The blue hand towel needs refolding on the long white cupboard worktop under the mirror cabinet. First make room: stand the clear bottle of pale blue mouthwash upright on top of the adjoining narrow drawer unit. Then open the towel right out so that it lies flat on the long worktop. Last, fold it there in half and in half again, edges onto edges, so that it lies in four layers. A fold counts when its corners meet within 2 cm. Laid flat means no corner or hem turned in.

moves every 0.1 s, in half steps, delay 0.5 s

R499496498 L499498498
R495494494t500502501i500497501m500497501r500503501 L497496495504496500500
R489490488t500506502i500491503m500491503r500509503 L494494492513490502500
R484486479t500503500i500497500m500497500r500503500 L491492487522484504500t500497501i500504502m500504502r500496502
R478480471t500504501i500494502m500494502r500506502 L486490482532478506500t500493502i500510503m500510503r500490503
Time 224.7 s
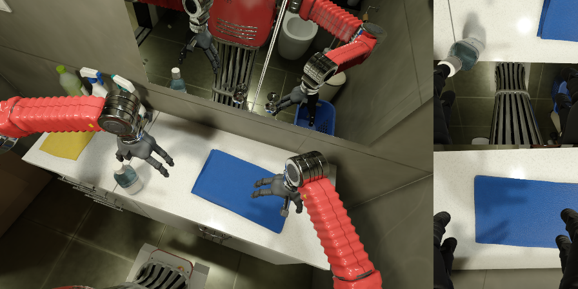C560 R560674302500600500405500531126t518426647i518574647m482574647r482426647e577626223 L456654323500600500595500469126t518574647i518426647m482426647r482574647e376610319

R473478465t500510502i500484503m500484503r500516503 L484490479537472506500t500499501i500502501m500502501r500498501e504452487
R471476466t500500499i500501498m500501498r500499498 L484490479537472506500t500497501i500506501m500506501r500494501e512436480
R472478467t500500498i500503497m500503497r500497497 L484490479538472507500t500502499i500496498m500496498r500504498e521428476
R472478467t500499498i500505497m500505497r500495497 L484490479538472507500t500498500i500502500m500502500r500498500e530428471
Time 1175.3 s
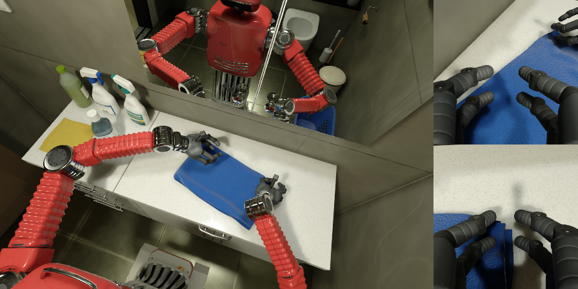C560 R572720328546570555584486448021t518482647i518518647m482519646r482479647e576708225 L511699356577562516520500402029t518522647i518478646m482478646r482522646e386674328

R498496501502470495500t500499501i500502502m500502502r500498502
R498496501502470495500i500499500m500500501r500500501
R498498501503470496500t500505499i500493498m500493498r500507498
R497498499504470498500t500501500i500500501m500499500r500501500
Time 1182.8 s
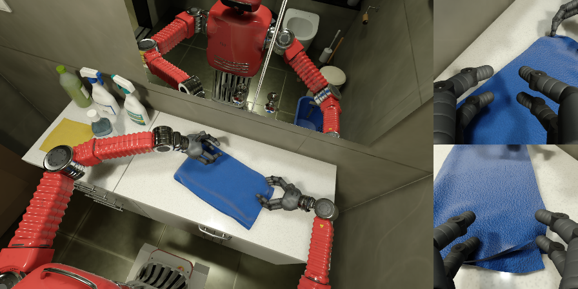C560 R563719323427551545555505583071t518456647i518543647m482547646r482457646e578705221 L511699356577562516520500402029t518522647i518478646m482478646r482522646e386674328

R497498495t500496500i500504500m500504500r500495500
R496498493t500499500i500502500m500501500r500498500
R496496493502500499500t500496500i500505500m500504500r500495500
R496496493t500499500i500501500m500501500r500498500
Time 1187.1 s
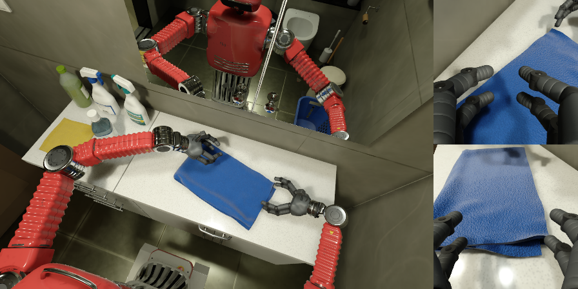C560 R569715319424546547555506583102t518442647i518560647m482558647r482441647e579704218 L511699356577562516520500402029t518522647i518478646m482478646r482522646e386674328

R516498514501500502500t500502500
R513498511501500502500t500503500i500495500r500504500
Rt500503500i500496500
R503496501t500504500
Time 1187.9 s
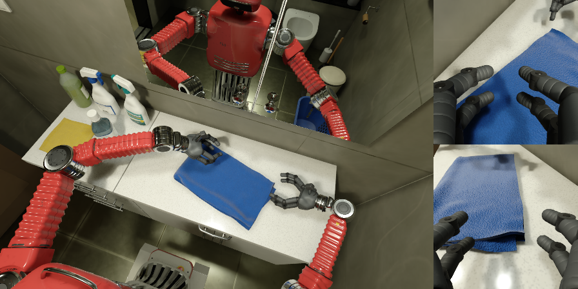C560 R577715325422541548555507583087t518448647i518551647m482549647r482451647e576702230 L511699356577562516520500402029t518522647i518478646m482478646r482522646e386674328

hold
Rm500503500
Rt500501500i500499500m500499500r500501500
R498498501t500504500i500495500m500494500r500505500
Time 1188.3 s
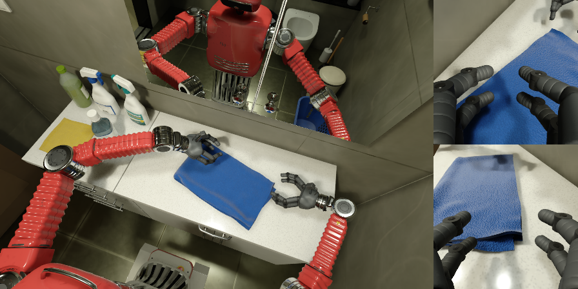C560 R577715325422541548555507583076t518453647i518544647m482543647r482456647e576702231 L511699356577562516520500402029t518522647i518478646m482478646r482522646e386674328

R498498505498500501500t500501500i500499500m500499500r500501500
R496498509496500502500i500499500m500499500r500501500
R497496511496500500500t500507499i500490499m500490499r500510499
R498498510496500500500t500501500i500499500m500499500r500501500
R498498510496500500500t500503500i500497500m500497500r500503500
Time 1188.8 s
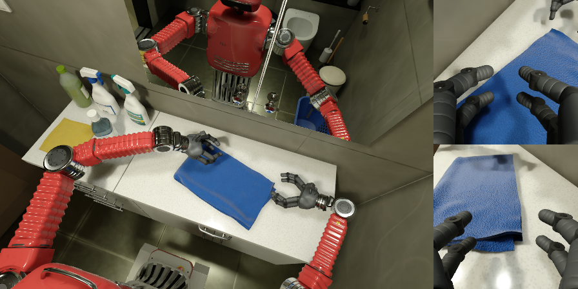C560 R577715325422541548555507583079t518452647i518547647m482547647r482453647e576702230 L511699356577562516520500402029t518522647i518478646m482478646r482522646e386674328

R497498511494500501500t500503500i500498500m500498500r500502500
R497498511493500499500t500505500i500493500m500493500r500507500
R497498511495500498500t500513498i500481497m500481497r500520497
R497498511496500500500t500501500i500499500m500499500r500501500
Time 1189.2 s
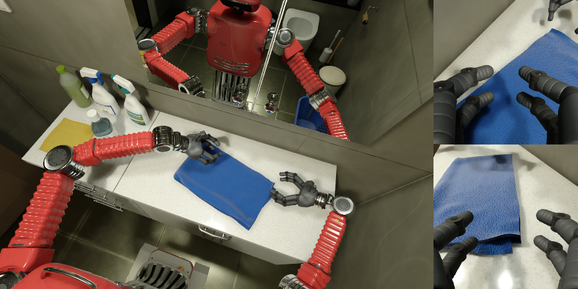C560 R576715327422542547555509583072t518455647i518543646m482543647r482457647e575701233 L511699356577562516520500402029t518522647i518478646m482478646r482522646e386674328

R498498510496500500500t500502500i500500501m500500501r500500501
R498498510496500500500t500502501i500502502m500502502r500498502
R497498511496500500500i500497500m500497500r500503500
R497498511494500501500t500505500i500495500m500495500r500505500
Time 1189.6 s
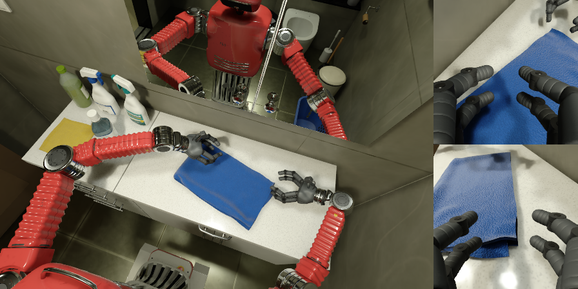C560 R576716330422543545555513583062t518460647i518538646m482538646r482462646e574700237 L511699356577562516520500402029t518522647i518478646m482478646r482522646e386674328

R493502513488498502500t500505500i500495500m500495500r500505500
R490506516481498503500t500505500i500495500m500495500r500505500
R489510517479498504500t500505500i500495500m500496500r500505500
R489512513480500506500t500504499i500493498m500493498r500507498
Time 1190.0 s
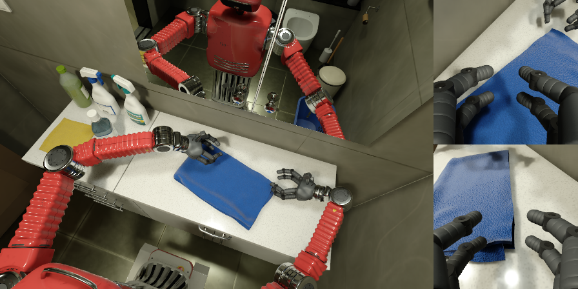C560 R576716332422545543554516582052t518466646i518533647m482533647r482467647e572698242 L511699356577562516520500402029t518522647i518478646m482478646r482522646e386674328

R489510506488500502500t500501500i500499500m500499500r500501500
R496508500t500503500i500498500m500498500r500502500
R498508496t500504499i500495499m500495499r500505499
R498508496502500499500t500500501i500500501m500500501r500500501
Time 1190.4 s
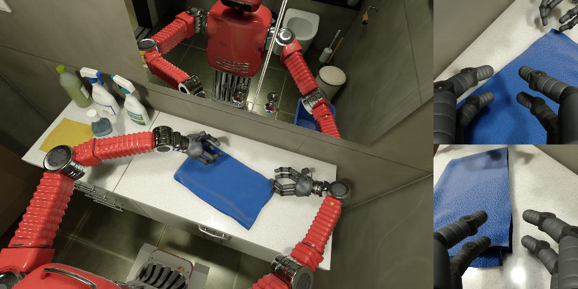C560 R575717335421547539553524581039t518472647i518527647m482527647r482473647e569693249 L511699356577562516520500402029t518522647i518478646m482478646r482522646e386674328

R498506496t500502500i500499500m500499500r500501500
R498502496498500501500t500504499i500495499m500495499r500506499
R498498496496500502500t500501500i500499500m500499500r500501500
R498496496495500503500t500502500i500498500m500498500r500502500
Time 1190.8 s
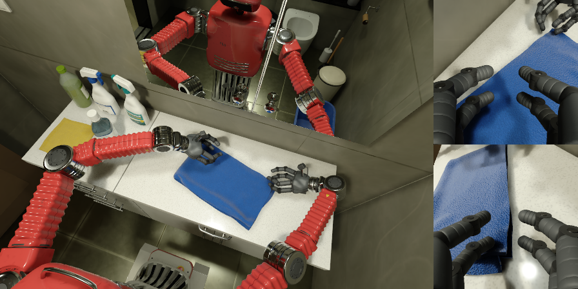C560 R573720337419549534552532579032t518476646i518523646m482523646r482477646e564689257 L511699356577562516520500402029t518522647i518478646m482478646r482522646e386674328

R498498496495500503500t500502500i500496499m500496499r500504499
R495496496495500503500t500500501i500501501m500501501r500499501
Rt500502501i500498501m500498501r500502501
Rt500502499i500497499m500497499r500503499
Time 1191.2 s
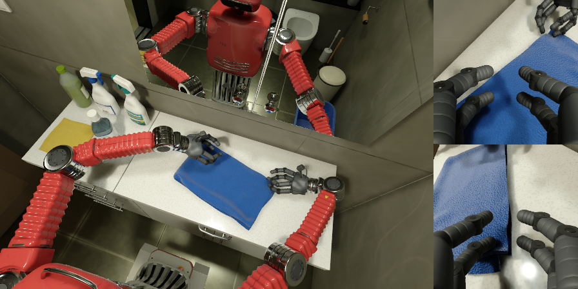C560 R573722337420549534552532579028t518478646i518521646m482521646r482479646e564691256 L511699356577562516520500402029t518522647i518478646m482478646r482522646e386674328

R498496496502500499500t500511496i500485494m500485494r500515494
R497496495505500497500t500503500i500499500m500498500r500502500
R499494494509500495500t500501500i500499500m500499500r500501500
R497494495509500495500t500505499i500493498m500492498r500509498
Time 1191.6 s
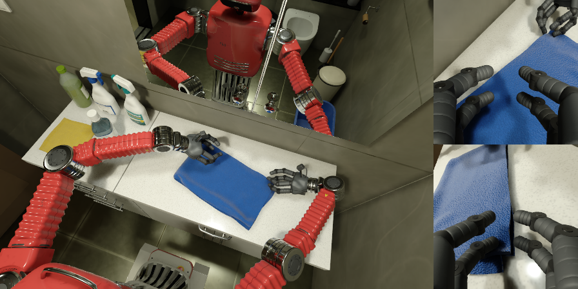C560 R572722336418548532552536578020t518481646i518517646m482517646r482483646e562688259 L511699356577562516520500402029t518522647i518478646m482478646r482522646e386674328

R495494496505500497500t500500501i500502502m500502502r500498502
R498496496504500498500t500503499i500496499m500496499r500504499
Rt500496502i500506503m500505502r500494502
hold
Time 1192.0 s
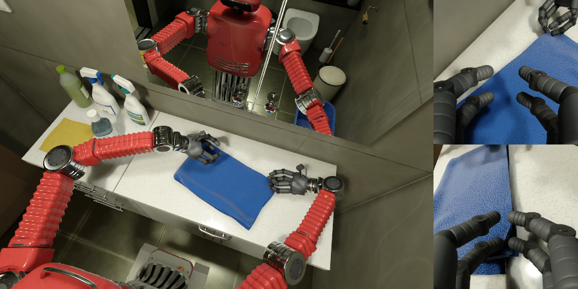C560 R572722336419549532552535578006t518488644i518509643m482510644r482490644e565691255 L510699356577562516520500402029t518522647i518478646m482478646r482522646e386674328

Rr500494503
Rr500495502
hold
Rr500498500
